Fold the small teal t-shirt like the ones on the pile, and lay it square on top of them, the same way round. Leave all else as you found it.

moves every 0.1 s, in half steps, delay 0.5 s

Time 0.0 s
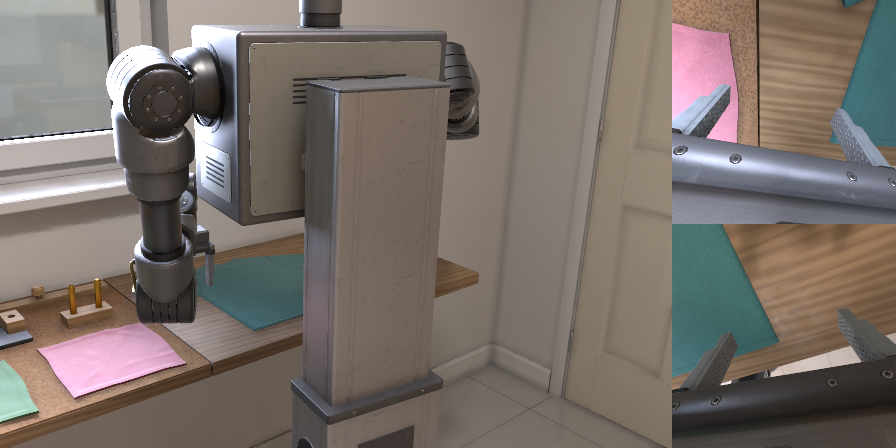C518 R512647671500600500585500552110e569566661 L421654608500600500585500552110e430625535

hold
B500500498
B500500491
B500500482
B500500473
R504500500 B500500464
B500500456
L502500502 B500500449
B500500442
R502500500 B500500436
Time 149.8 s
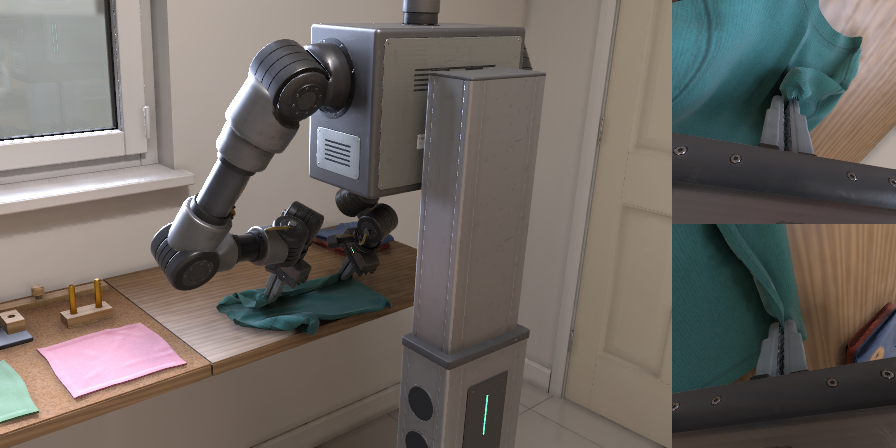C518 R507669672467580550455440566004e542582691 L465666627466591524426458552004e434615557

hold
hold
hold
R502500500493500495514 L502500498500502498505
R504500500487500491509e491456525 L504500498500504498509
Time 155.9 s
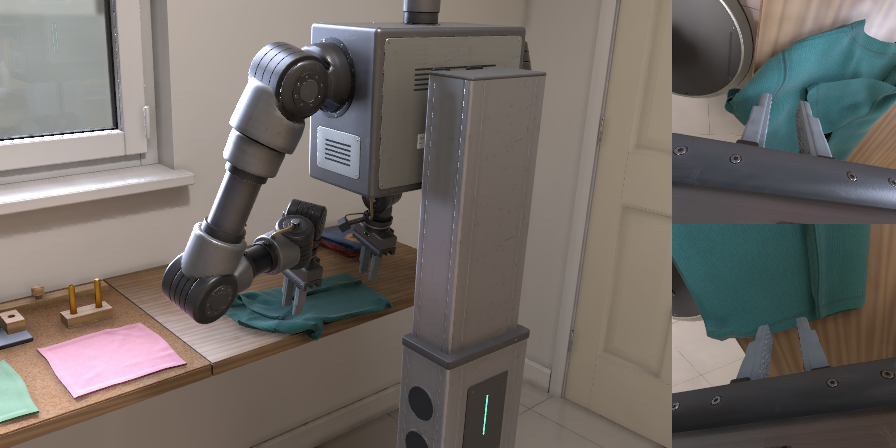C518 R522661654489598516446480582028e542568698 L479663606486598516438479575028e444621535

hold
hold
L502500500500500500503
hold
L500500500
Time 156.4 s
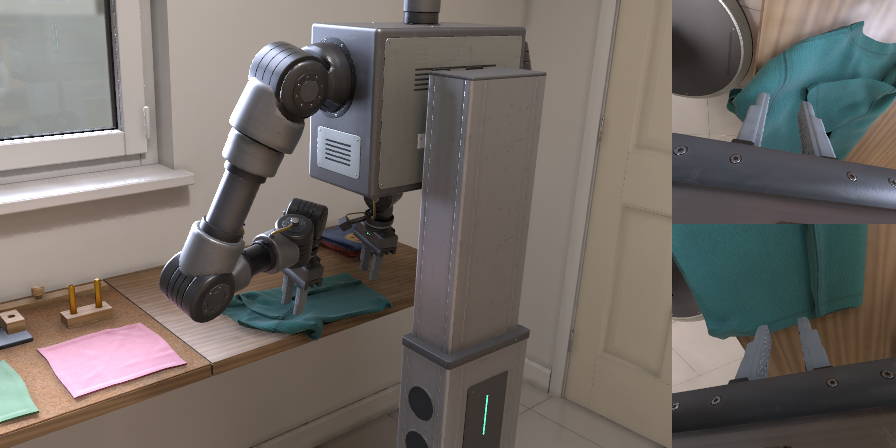C518 R522661654489598517446480581030e540567697 L479663606487598516438479575033e443620536

L498500500500500500497
hold
hold
R498500502 L498500502 B499500500
R496500504 L497500506 B497500500
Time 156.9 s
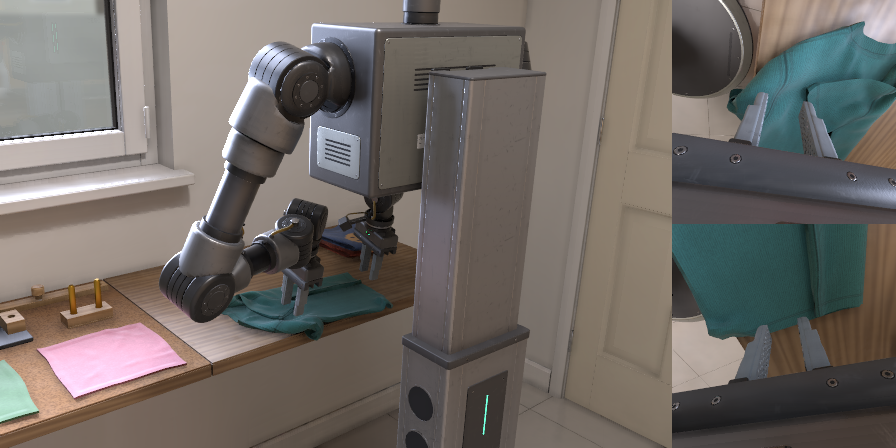C518 R522661654489598517446479581030e540568697 L479663606487598516438479575036e443620536

R493500509 L495500509 B495500501
R493500511 L493498509 B494500501
R491500513 L491498511500500500503 B492500501
R490500515 L488500515 B491500502
R488498517 L486500520 B489500502
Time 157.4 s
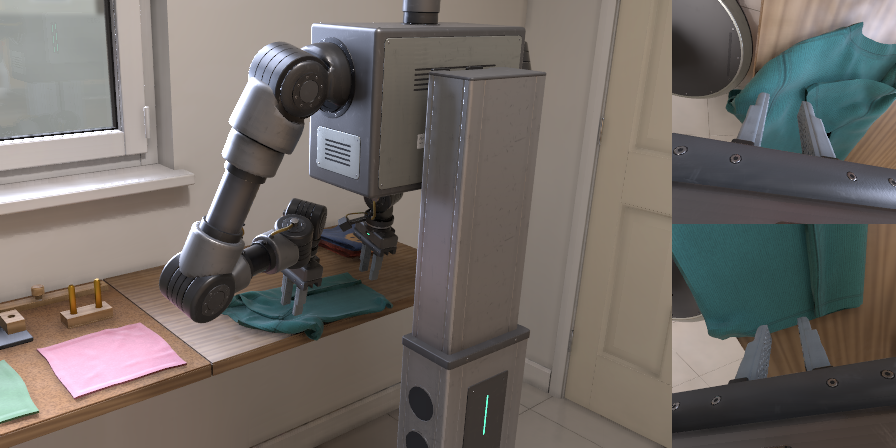C518 R522661654489598517446479581030e540568697 L479663606487598516438479575032e443621535

R486498520 L484500522500500500497 B488500502
R484500522500502500500 L484498524 B487500502
R484500524e507486509 L484500524 B486500502
R482500524 L483500526500502500497 B485500502
R481500526 L481500528 B485500502
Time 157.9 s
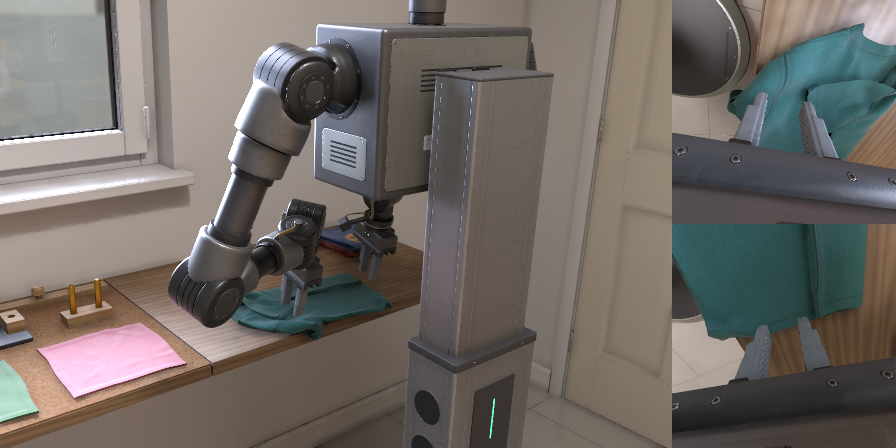C518 R522661654489598517445479581030e544566696 L479663606487598516437479575035e447621533

R483500526 L479500528 B485500503
R481500530 L479500530 B484500503
R481498530500502500500 L479500530 B483500503
R481498528 L479498530502500502500 B483500502
R481498528 L479498528502502502500 B483500502
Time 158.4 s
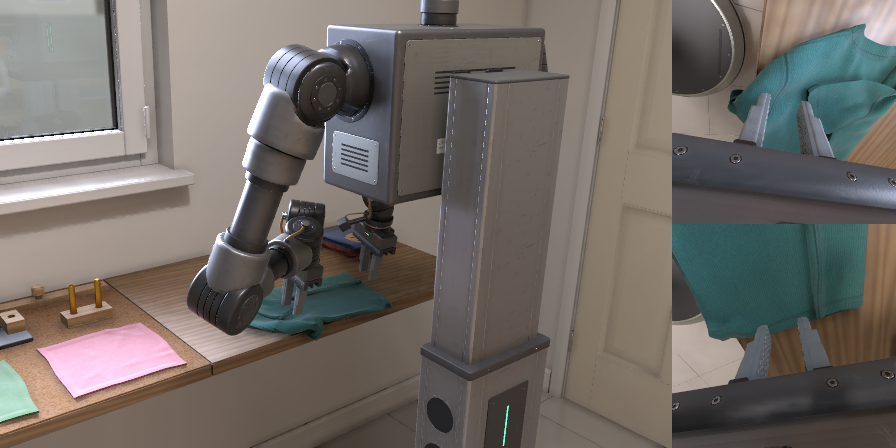C518 R522661654489598517445480581030e550564693 L479663606487598516437480575030e456623529

R481500528 L479500530 B484500502
R481500528 L481500530 B484500503
R483500526 L481500528 B485500502
R483500526500502500500 L483500526 B485500502
R484500524 L483500526500500500500 B486500502
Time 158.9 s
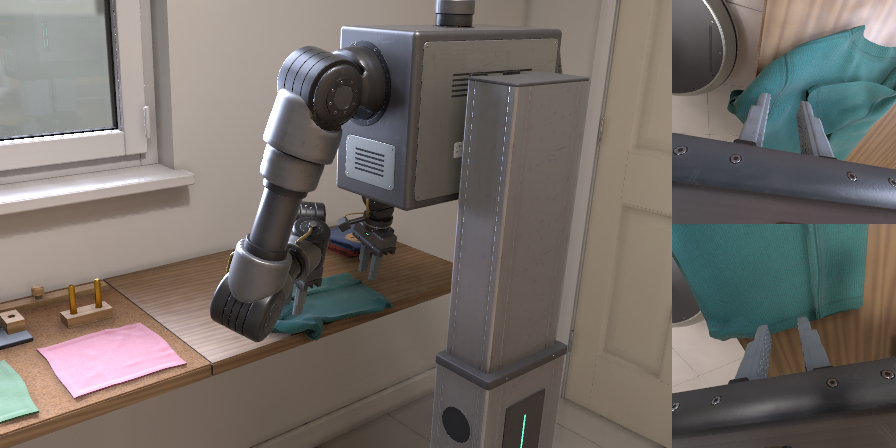C518 R522661654489598517445480581030e556562688 L479663606487598516437479575030e466624526

R486500522e500490504 L484498524500502500500 B487500502
R488500519e500490504 L484498522 B489500502
R490500519e500490504 L486500520 B490500502
R490500517500502502500e504496504 L488500517 B491500501
R492500515 L492500515 B492500501
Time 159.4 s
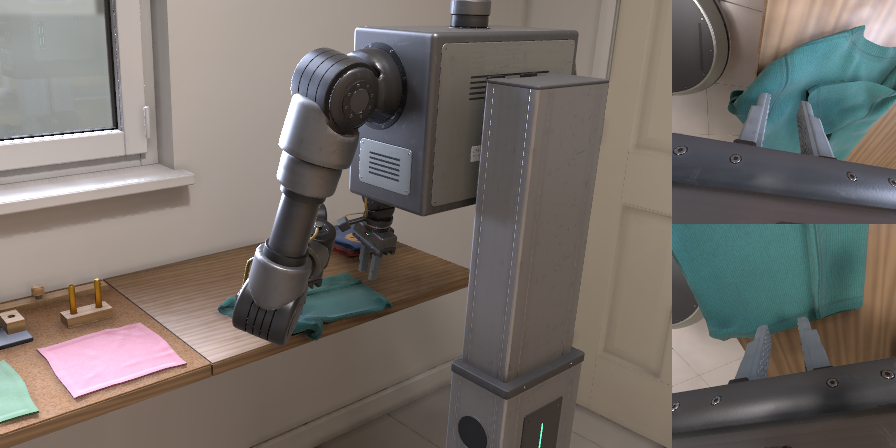C518 R522661654489598517445480581030e562560683 L479663605487598516437479575030e475625524

R495500511 L495500511 B494500501
R497498508 L497500508 B496500500
L497500506500502500500 B497500500
hold
hold
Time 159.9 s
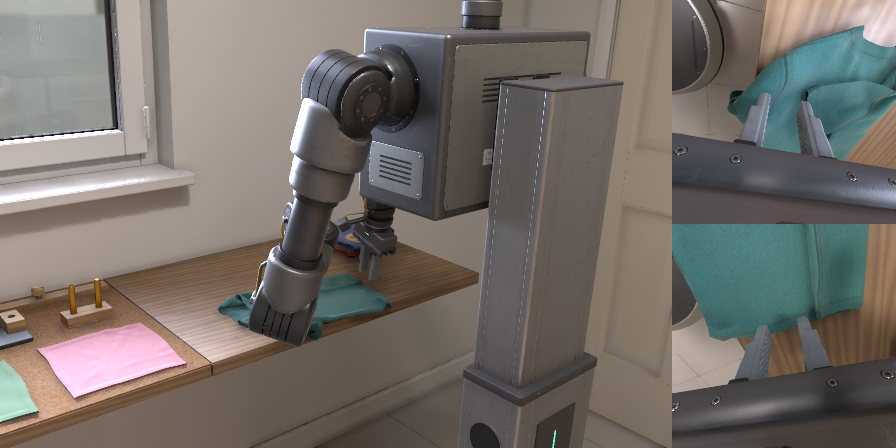C518 R522661654489598517446479581030e565558679 L479663606487598516437479575030e481625523

R500500500 L500500500
hold
hold
hold
R504500496502498504500 L504500496504502502504
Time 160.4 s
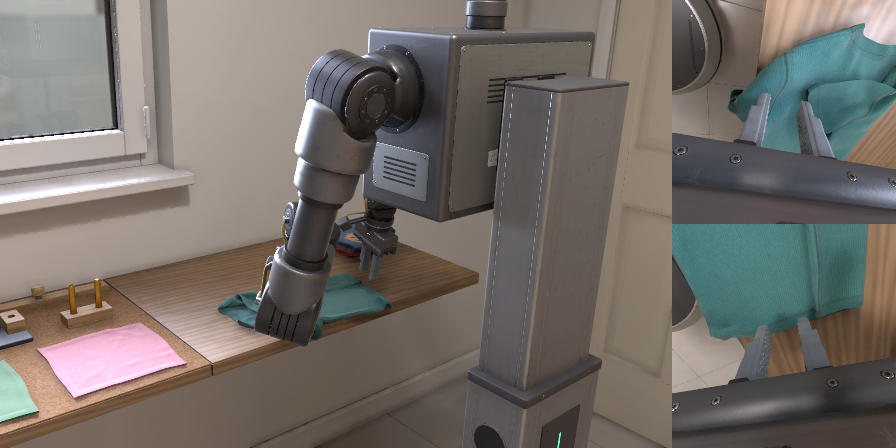C518 R522661654488598517446479581030e567558677 L479663606487598516437479575030e483625523

R507500491507496505500 L507498491509506505503
R513502489509496507500 L509500487513508507500
R513502487511496509505 L511500487513508507500
R513502487511496509500 L509500487513510505500
R511502487511494509500 L509498487515510506503
R513504487511494511497 L510500485515510506500
R514502484511494511500 L510500485515510506505
R516500482511494511500 L513502487517512506500
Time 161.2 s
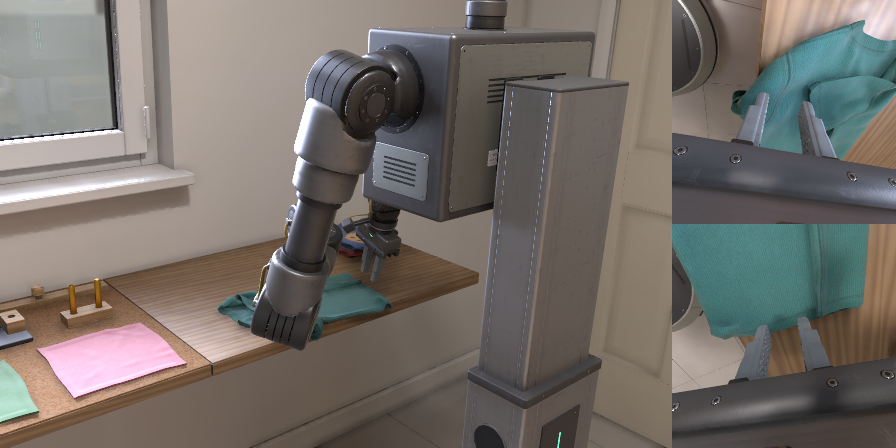C518 R523661653485597520445475579030e568559677 L480662605485596521441474576033e482625519

R516502480511494511500 L513502487517512508500
R516504480513494511500 L514502484517512508500
R516504480513494513500 L512502485517512508504
R516506478513494513500 L512504485519512508500
R518504476513494513503e519548486 L514504484519512508500
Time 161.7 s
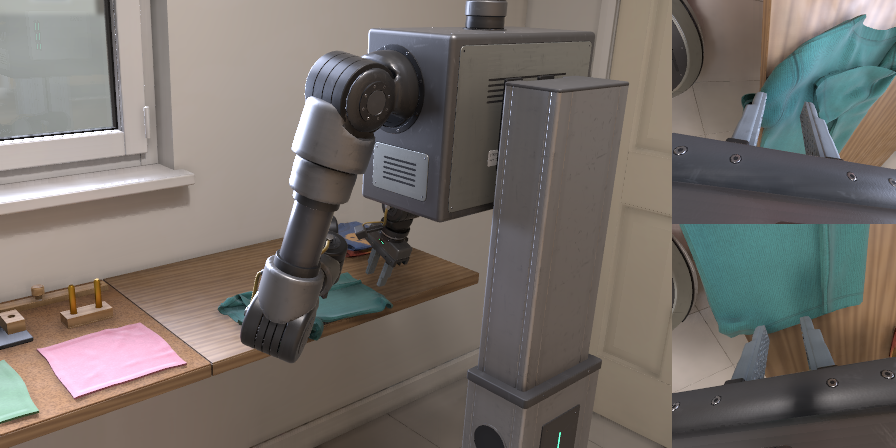C518 R526662649476593529444463574032e569563677 L483662601482592534449462577038e480625509

R518506478513494511500e519546486 L514504482517512508500
R518506480513494511500e509536489 L514504482517512508504
R516508480513494513500e490524483 L514506484517512508500
R516508480513494513500e480520480 L517510486519512506500
R516510480513494511500e480522478 L513510487519510506500
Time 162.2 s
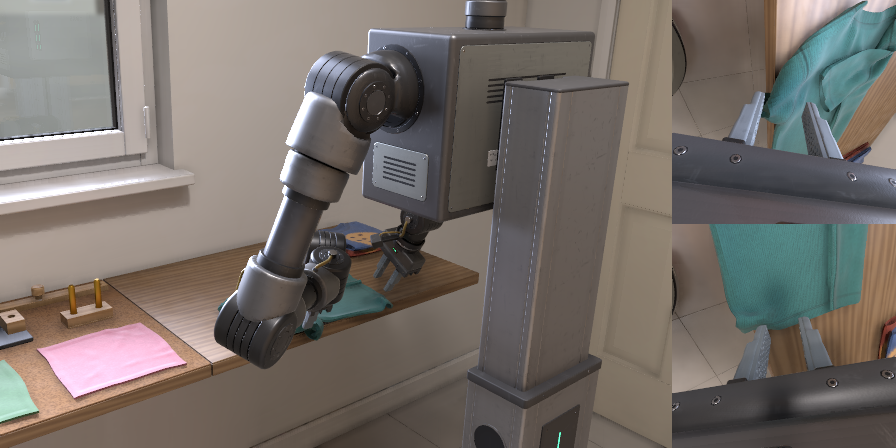C518 R530662644465586537445449566032e570569674 L485663597480585549460447575042e471622500

R514508480513494511505e481526476 L513510487517510508504
R514510480513494511500e489532473 L513512487515510508500
R514510480511494511500e493538473 L513514489515512508500
R512512483511494511497e499540472 L511514489515512506500
R508510483511494511500e503538474 L509512491515510506503
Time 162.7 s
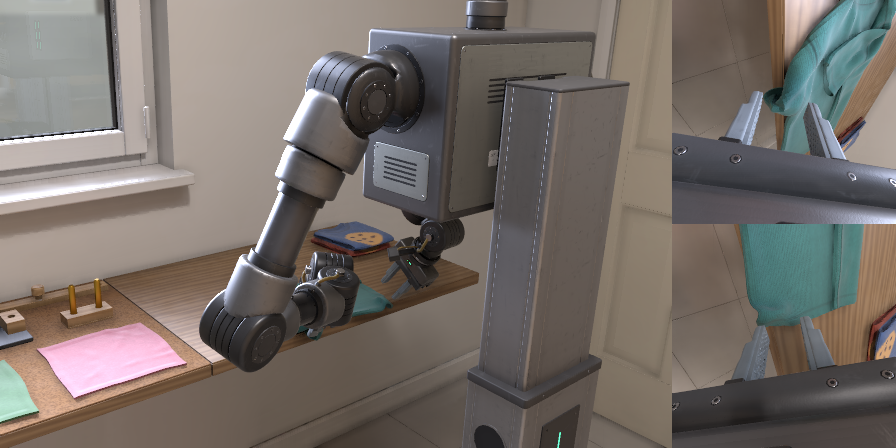C518 R535664639455578544447437557035e571578670 L489665594480575564471434569046e468619493

R506510485511496509500e507536475 L511512493515510506500
R506510485511496509500e510534477 L512512495515508506500
R507510487509496509500e508532477 L512512497513508505500
R505510489509496507500e508528479 L510512497511508505500
Re504516485 L506506497
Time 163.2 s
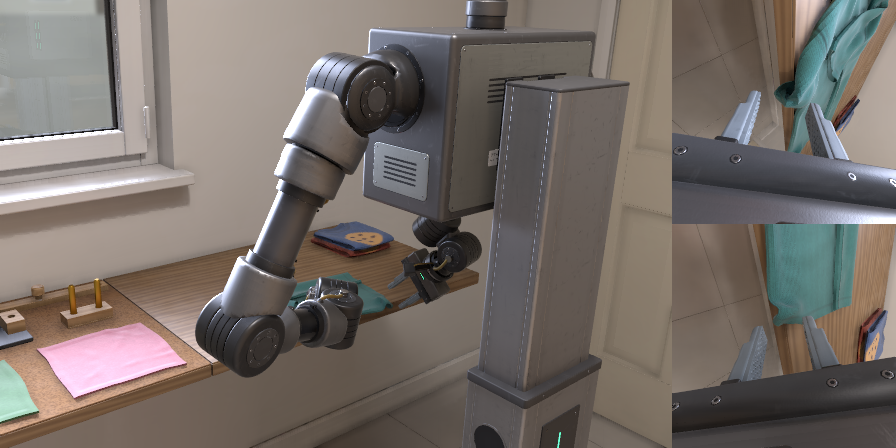C518 R538667634446568549451427547040e568586664 L492668591482564575482423561050e467618486

R502502498502498502504 L502502498502502502505
R500500500 L500500500
hold
hold
R500500500500500500497 L500500500500500500497
